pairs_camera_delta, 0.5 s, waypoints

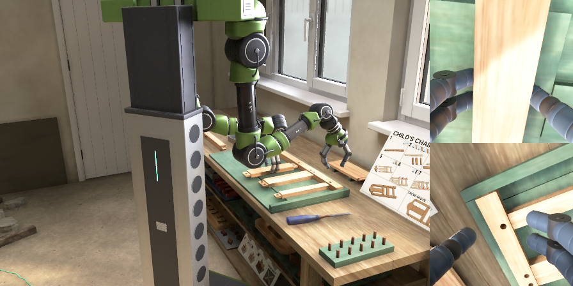R 496 87 1686, 3 94 33, -100 4 -4, 46, tips 0 -32 145, 12 31 147, -12 31 147. L 264 121 1929, 3 97 26, -35 -23 91, 42, tips 0 30 145, 12 -29 146, -12 -29 146. Base. Camera 774, -3 -95 -32

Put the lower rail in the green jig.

R: position x=+0 y=+0 z=+0 thumb thumb_x=+0 thumb_y=+0 thumb_z=+0 index index_x=+0 index_y=+0 index_z=+0 middle middle_x=+0 middle_y=+0 middle_z=+0 | L: position x=+2 y=+5 z=+4 rotation rx=+0.3 ry=+0.6 rz=-0.2 grip=-15 thumb thumb_x=+0 thumb_y=-32 thumb_z=-11 index index_x=+0 index_y=+28 index_z=-10 middle middle_x=+0 middle_y=+28 middle_z=-10 | base forward=+0 left=+0 turn_left=+0.0
